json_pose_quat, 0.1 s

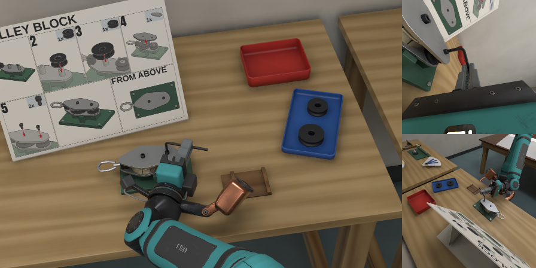R 486 -527 935, 3 -100 0, 0 0 100, 4. Base. Camera 154 231 1877, 25 -63 -74, -95 -30 -6
{"arm": {"position": [0.486, -0.527, 0.935], "rotation": [0.706, 0.708, 0.010, 0.011], "gripper": 0.004}, "base": [0.000, 0.000, 0.000]}

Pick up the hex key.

{"arm": {"position": [0.486, -0.536, 0.935], "rotation": [0.705, 0.702, 0.073, 0.071], "gripper": 0.000}}
